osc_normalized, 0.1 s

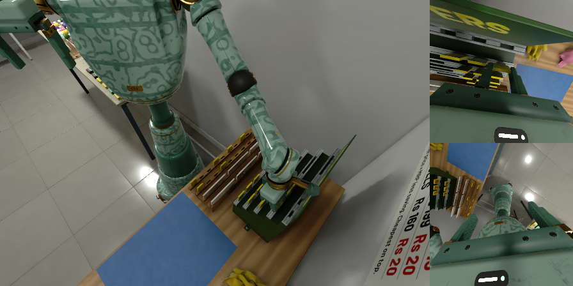R 342 -65 714, 0 0 -100, 0 -100 0, 110. L 520 509 341, 17 18 -97, 74 -67 0, 35. Base. Camera 728 337 959, -57 -4 -82, -3 100 -3

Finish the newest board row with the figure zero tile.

[0.000, 0.000, 0.000, 0.000, 0.000, 0.000, -1.00, -0.004, 0.003, -0.015, 0.000, 0.000, 0.000, 1.00, 0.000, 0.000, 0.000]
